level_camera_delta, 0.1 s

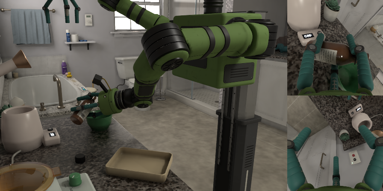R -277 -7 952, 0 100 0, 44 0 -90, 102. L -220 274 855, -94 25 24, -3 -74 67, 55. Camera 377, 0 26 97, 100 1 0

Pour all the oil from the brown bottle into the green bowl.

R500499500 L499499501492502504495
